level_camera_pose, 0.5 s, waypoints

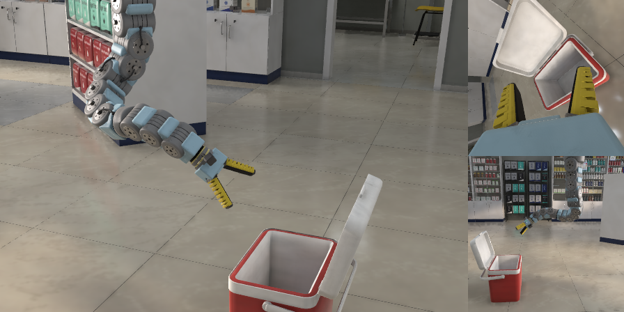R 33 628 1507, 78 61 -10, -52 56 -64, 92. Base. Camera 1166, 1 33 94, 100 -2 0
R508657627578561490448556436092 B500500500

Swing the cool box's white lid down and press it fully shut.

R537651627579559482439571465057
